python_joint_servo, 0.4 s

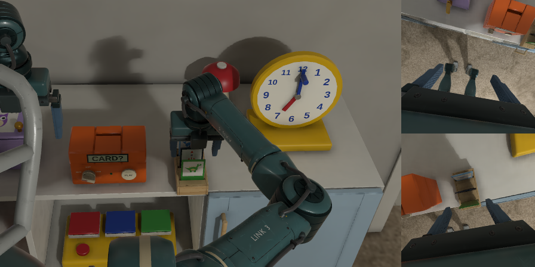R joints 70 50 -67 81 -111 82 -152, 581 -330 119, 25 0 -97, 0 -100 0, 79. L joints 105 11 -86 81 -76 99 -108, 458 -8 290, 0 0 -100, 0 -100 0, 110. Torso joints 330. Camera -269 -212 929, 74 -11 -66, -9 -99 6
right.servo_j([1.222, 0.865, -1.173, 1.410, -1.936, 1.433, -2.649])
right.gripper.move(0.079)
left.servo_j([1.831, 0.184, -1.495, 1.409, -1.335, 1.730, -1.888])
left.gripper.move(0.110)
torso.move(0.330)

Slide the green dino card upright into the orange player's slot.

right.servo_j([1.203, 0.866, -1.174, 1.405, -1.941, 1.408, -2.643])
right.gripper.move(0.077)
left.servo_j([1.831, 0.183, -1.496, 1.408, -1.335, 1.731, -1.888])
